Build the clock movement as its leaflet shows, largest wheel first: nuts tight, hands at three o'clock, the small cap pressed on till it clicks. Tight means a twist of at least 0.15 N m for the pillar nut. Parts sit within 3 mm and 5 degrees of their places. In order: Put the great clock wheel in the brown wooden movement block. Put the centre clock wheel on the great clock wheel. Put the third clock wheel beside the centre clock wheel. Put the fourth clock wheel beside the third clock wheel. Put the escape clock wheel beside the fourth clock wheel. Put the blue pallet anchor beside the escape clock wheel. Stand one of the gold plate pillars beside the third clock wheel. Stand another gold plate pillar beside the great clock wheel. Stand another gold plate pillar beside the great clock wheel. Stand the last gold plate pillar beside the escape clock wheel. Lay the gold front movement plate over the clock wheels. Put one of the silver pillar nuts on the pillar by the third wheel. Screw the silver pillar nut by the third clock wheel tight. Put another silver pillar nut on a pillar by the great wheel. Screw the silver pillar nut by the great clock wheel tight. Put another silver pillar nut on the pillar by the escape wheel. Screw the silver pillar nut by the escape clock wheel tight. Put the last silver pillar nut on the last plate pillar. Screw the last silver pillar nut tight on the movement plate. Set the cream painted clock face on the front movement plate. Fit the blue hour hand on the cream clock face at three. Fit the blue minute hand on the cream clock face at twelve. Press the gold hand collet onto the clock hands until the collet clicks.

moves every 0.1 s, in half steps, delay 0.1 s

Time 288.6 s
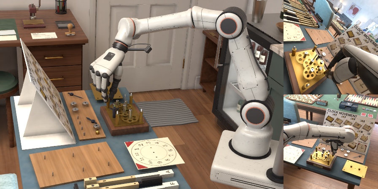C527 R478710652497600495439494421001t522549676i523578678m509564589r485561579l469560572e590623648

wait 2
Rt501506498i501495498
Rt499500500i500499500
Rt500499500i500501500
Rt500499500i500502500
Rt500498500i499502500
Rt500498500i499503500
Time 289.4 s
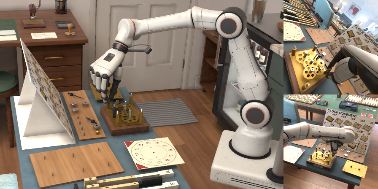C527 R478711652497600495439494421004t521547677i523579678m509564589r485561579l469560572e590623648

Rt500494500i499509500m500498506r500498505l501498504
Rt500496500m500499506l500498504
Rt500499500i499506500m500498511r500497510l501497508
Rt500502500m500500506r500499506l500499505
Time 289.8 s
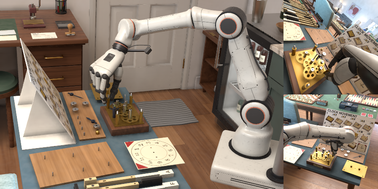C527 R478711652497600495439494421011t521542677i522586678m509563594r486559583l469558575e590623648

Rm499501506r500500505l500500505
Rt500502500m499500503r500500503l501500502
Rt500501500m500500503r500500503l501500502
Rm500500503r500500503l501500502
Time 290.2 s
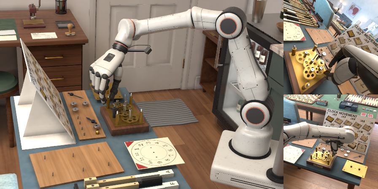C527 R478711652497600495439494421010t521544677i522588678m509562602r486558591l469557582e590623648

Rm500500503r500499502l500500502
R502494501t500496500i500504500r500499502l500499502
R502484501
R502468500m500500501l501499501
R502452500
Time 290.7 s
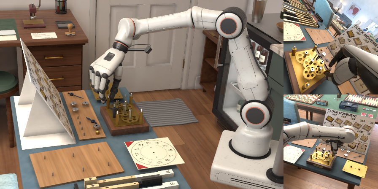C527 R478710652497600495439494421013t521542677i522591678m509562605r486557594l469556584e590623648

R499450494503506503500
R494454483506520509500
R495464472511528510500
R500472467513530511500
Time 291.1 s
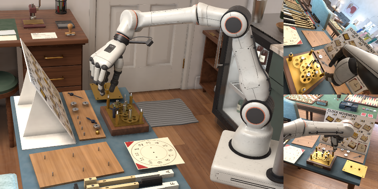C527 R477700650494600497434494425015t521541677i522592678m509562606r486557594l470555585e595620645

R507482463516532513500
R513490460516532513500
R517496461517532512500
R520502464517532510500
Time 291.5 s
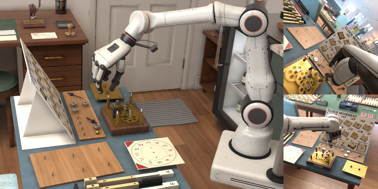C527 R477696644488599508420496440015t521541677i522592678m509562606r486557594l470555585e609616638

R521506468516530508500
R520512472516526508500
R519514477514522507500
R520518483514522505500
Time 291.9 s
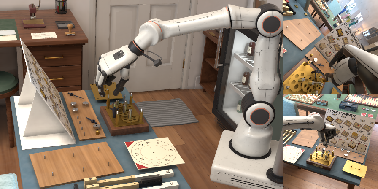C527 R481697637486596524408496462015t521541677i522592678m509562606r486557594l470555585e620615634

R519522487514522505500
R516524492514520505500
R514522497511518503500
R510518500509512502500
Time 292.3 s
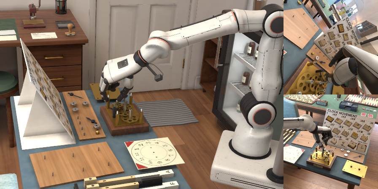C527 R485702634487593535403495477015t521541677i522592678m509562606r486557594l470555585e624614634

hold
R504502501502502500500
R502498501
hold
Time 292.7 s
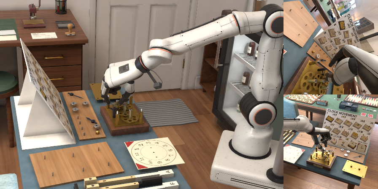C527 R486704634489591539402495483015t521541677i522592678m509562606r486557594l470555585e623614634

R500502500
R501510498
R503518497
R501526498
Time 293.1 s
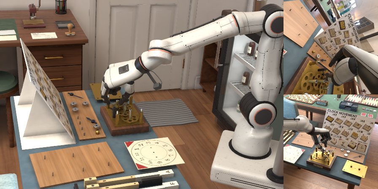C527 R486705634489591539402495483015t521541677i522592678m509562606r486557594l470555585e623614633

R502526500
R502524501
R502514501
R502506501
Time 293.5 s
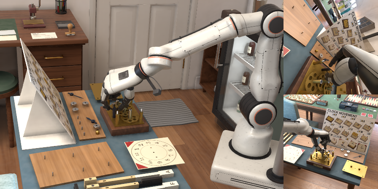C527 R486711633489591539402495483015t521541677i522592678m509562606r486557594l470555585e621614633

hold
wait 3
R500498502
R499498502
hold
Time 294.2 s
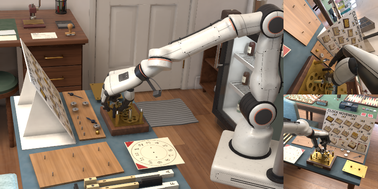C527 R486712633489591539402495483015t521541677i522592678m509562606r486557594l470555585e621614633

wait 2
Rt500506500i500495500
Ri500494500
Rt500506500i500494500
Rt500505500i500494500
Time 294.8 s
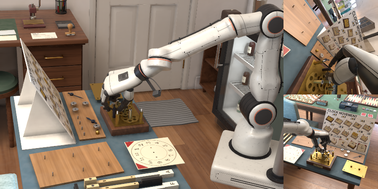C527 R486712633489591539402495483009t521545677i522588679m509562606r486557594l470555585e620614633

Rt500502499i500497499
Rt500502499i500497499m500500497r500500497l500500498
Rt500504499i501496499m500500496r500500496l500501497
Rm500500496
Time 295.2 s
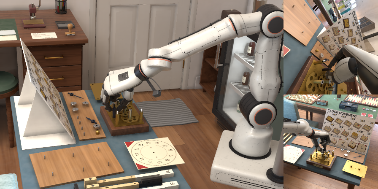C527 R486712633489591539402495483004t522548677i522584678m509562606r486557594l470555585e620614633

Rm500499497r500501497l501501498
hold
Rl501500499
R502500501500502500500m500500499
R502500501500508500500
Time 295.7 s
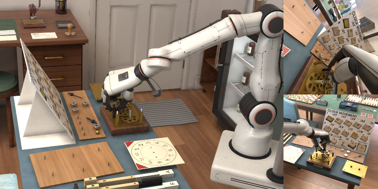C527 R486711633489591539402495483002t522549676i523582678m509562601r486558589l470557581e620614633

R500500502500512500500
hold
hold
Rt500502500
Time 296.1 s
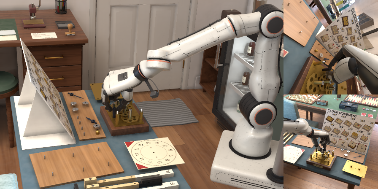C527 R486712633491591540401495489002t522549676i523583678m509562600r486558589l470557581e619615633

Rt500501500i500499500
Rt500499500i500501500
hold
Rt500498500i500502500
Rt500497500i500503500
Rt500495500i499506500
Rt500494500i499508500m500500503r500500502l500499502
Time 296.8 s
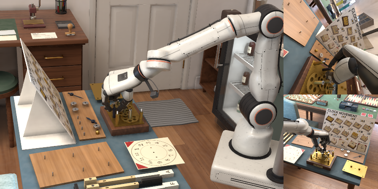C527 R486712633491591540401495489006t522546677i523585678m509562600r486558589l470557581e619615633

Rt500496500i499506500r500500503
Ri499503500m500500503l500500503
Rm500500503r500500503l500500502
hold
hold
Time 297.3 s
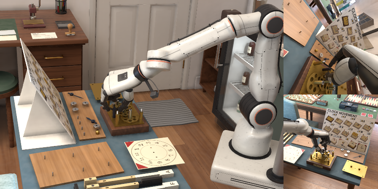C527 R486712633491591540401495489014t522542677i522592678m509562604r486558592l470556584e619615633

R502490501
R502482501
R502474501l501500501
R500472500
R500472500
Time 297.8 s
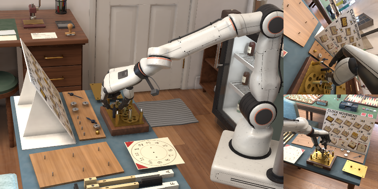C527 R486709634491591540401495489014t521541677i522592678m509562605r486558594l470556584e621614633

R500478502
R502488501
hold
hold
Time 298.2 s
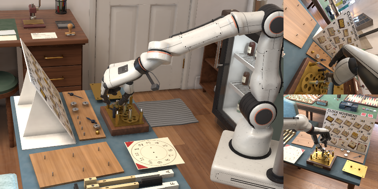C527 R486704633491591540401495489014t521541677i522592678m509562605r486558594l470556585e622614633

hold
R502492501t500495500i500505500
R502482501t500489500i500511500
R500470502t500484500i500516500
R500462502t500482500i500517500
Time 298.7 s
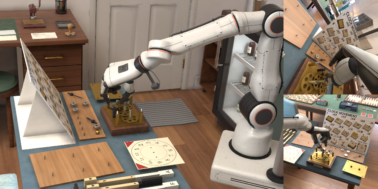C527 R486703633491591540401495489021t521537677i522596678m509562605r486558594l470556585e622614633

R502456501t500482500i500517500
R501454506500502500500t500484500i500515500
R495460528496512499500
R486466553491524498500
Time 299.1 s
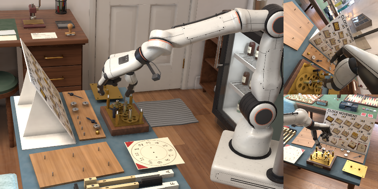C527 R486694634491591540401495489054t521515677i522618678m509562605r486558594l470556585e624614634

R484478570489532499500
R483488574490536500500
R483494574492538502500
R483498574492538502500
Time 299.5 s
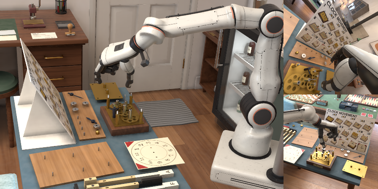C527 R483689647500594533401496512061t521510677i522622678m509562605r486558594l470556585e619615633

R484500570490536502500
R486502569491536504500
R488506567493536504500
R487508565493536504500
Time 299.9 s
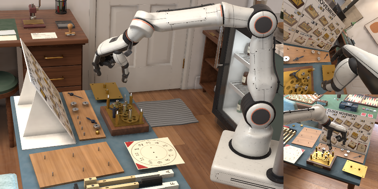C527 R480689660506597525407497536061t521510677i522622678m509562605r486558594l470556585e611615634

R487508563493536506500
R489510563494536508500
R489514565494538508500
R489518565496538507500
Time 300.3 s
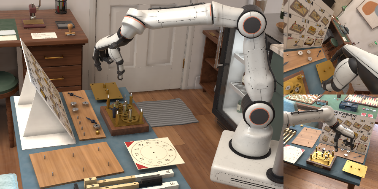C527 R477691675509598515422497563061t521510677i522623678m509562605r486558594l470556585e603617637

R489522563496536507500
R490528560496536507500
R493536562496536509500
R493542555496536509500
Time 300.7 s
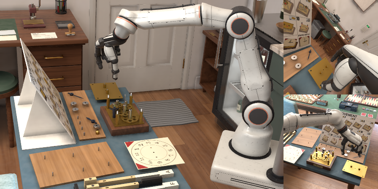C527 R474696689507599508443498582061t521510677i522623678m509562605r486558594l470556585e594620640

R493552547496534509500
R495558536498530509500
R499548521500522508500
R501530506501514506500
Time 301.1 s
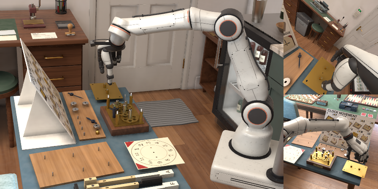C527 R472708699501600502466498594061t521510677i522623678m509562605r486558594l470556585e586624644

R502514500
hold
hold
hold
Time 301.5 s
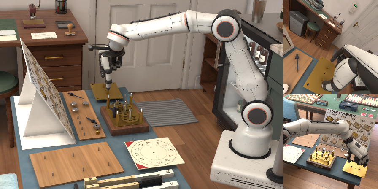C527 R472712700499600503472497596061t521510677i522623678m509562605r486558594l470556585e585625644

hold
hold
R504498499
hold
R502498500
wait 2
R504508499
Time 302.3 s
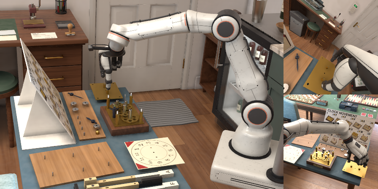C527 R472712700499600503472497596061t521510677i522623678m509562605r486558594l470556585e585625644

R506518499
R504528499
R502530501
R502526501
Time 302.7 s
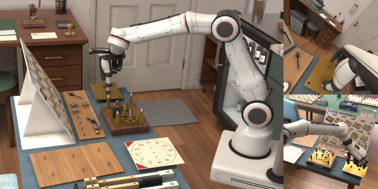C527 R472717699499600503472497596061t521510677i522623678m509562605r486558594l470556585e584625644

R504518499
R502510500
R502504500
hold
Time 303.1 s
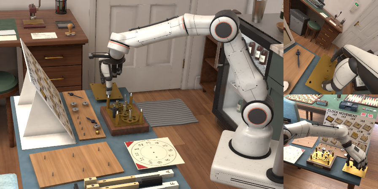C527 R472721699499600503472497596061t521510677i522623678m509562605r486558594l470556585e583626644

hold
hold
R504498499
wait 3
Rt500507500i500496500
hold
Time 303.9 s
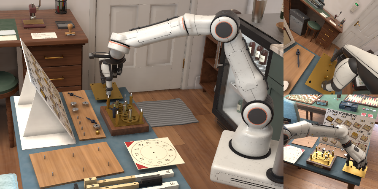C527 R473721699499600503472497596061t521510677i522623678m509562605r486558594l470556585e584625644

Ri500496500
Rt500504500i499496500
Rt500504500i499496500
Ri500496500
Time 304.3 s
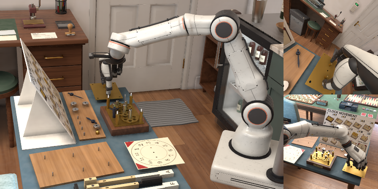C527 R473721699499600503472497596053t521516677i522618678m509562605r486558594l470556585e584625644

Rt500504500i500495500
Rt500504500i500495500
Rt500504500i500495500
Rt500500499i500499500
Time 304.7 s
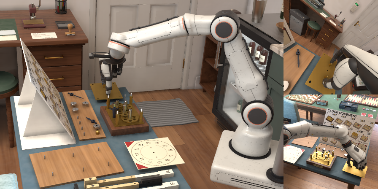C527 R473721699499600503472497596045t521520677i521612678m509562605r486558594l470556585e584625644

Rt501506499i501493499m500500498r500500498l500500498
Rt501512499i502487499m500499495r500500496l500500496
Rt501516499i502483498r500500496l501500496
Rm500500495r500500496l501501496
Rt500518498i501482497m500500495r500500496l501501496
R502496500r500500496
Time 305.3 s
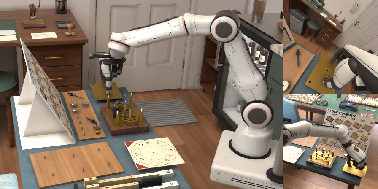C527 R473721699499600503472497596043t522522677i522611678m509561600r486557589l470556581e584625644

R502492500t501517498m500500496r500501496l500501497
R502486500m500500496r500501496l500501497
R502480501
R502474501500500500500t501518498m500500496r499501496l500501497
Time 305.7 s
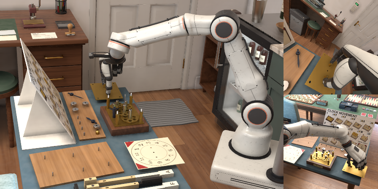C527 R473721699499600503472497596043t521521677i521610678m509562595r486558585l470557577e584625644

R502478500
R500482500m500501497r499501497l500501498
hold
Rm500502498r500502499l500501499
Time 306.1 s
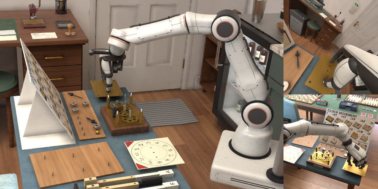C527 R473717699499600503472497596043t521521677i521610678m509562591r486559581l469559573e584625644

hold
R502490500
R504480499
R504458493
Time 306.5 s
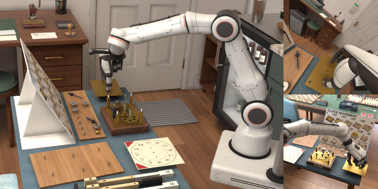C527 R473716699500600503472497596044t521521677i521610678m509564589r486560580l469560572e585625644

R507436486
R513420470500498500500
R523418451
R529424433500498500500
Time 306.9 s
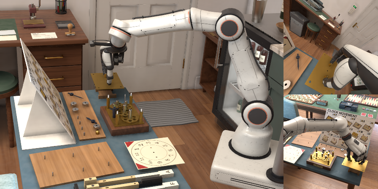C527 R474705696499600503472497596044t521521677i521610678m509564589r486560580l469560572e589623642

R532438422
R533452416500496498500
R535462411
R537470408
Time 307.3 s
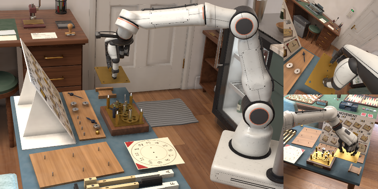C527 R480691679498600504470496595044t521521677i521610678m509564589r486560580l469560572e599618637

R540476403498498499500
R540486405497496497500
R540492405
R537500408
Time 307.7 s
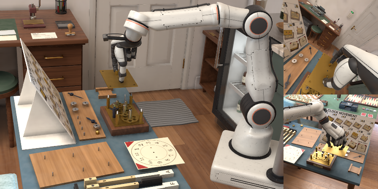C527 R488686659498600504468496595044t521521677i521610678m509564589r486560580l469560572e608616633

R534508415498498499500
R526514438
R517518463
R509512485
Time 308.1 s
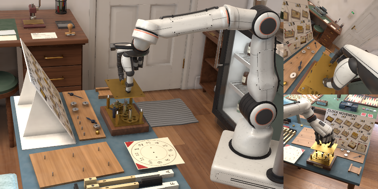C527 R495688641498600504467496594044t521521677i521610678m509564589r486560580l469560572e613615631

hold
hold
hold
R500500500
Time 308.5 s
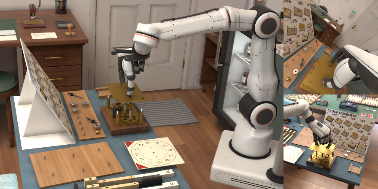C527 R496690639499600503467497594044t521521677i521610678m509564589r486560580l469560572e613615631

R498502500500498500500
R499506502
R500506502
R502506501
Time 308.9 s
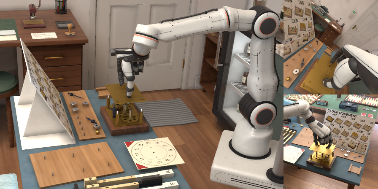C527 R495692639499600503466497594044t521521677i521610678m509564589r486560580l469560572e612615631

R502504501
hold
hold
hold
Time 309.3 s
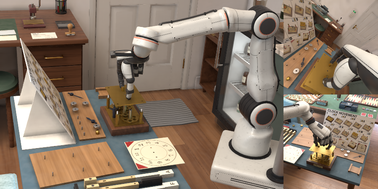C527 R495694639499600503466497594044t521521677i521610678m509564589r486560580l469560572e612615631

hold
hold
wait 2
R502506501
R502516501
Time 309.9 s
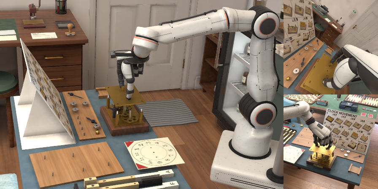C527 R495694639499600503466497594044t521521677i521610678m509564589r486560580l469560572e612615631

R500524502
R500524502
R502522501
R502516501
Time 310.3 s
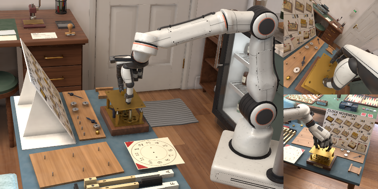C527 R495699639499600503466497594044t521521677i521610678m509564589r486560580l469560572e611616631

hold
R502498501
hold
hold
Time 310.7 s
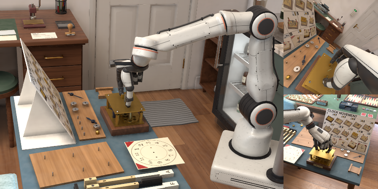C527 R495702639499600503467497594044t521521677i521610678m509564589r486560580l469560572e610616631

R502500501498500500500
R502506501
R502508501
R502506501
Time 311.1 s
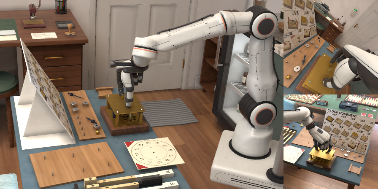C527 R495703639499600502466498594044t521521677i521610678m509564589r486560580l469560572e610616631

hold
hold
R502498501498500500500
R502496501
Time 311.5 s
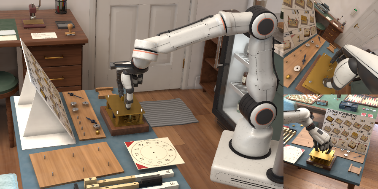C527 R495704640499600502467498594044t521521677i521609678m509564589r486560580l469560572e610616631

R503496503
R504496507498498500500
hold
Rt499518497i502484498r500501499
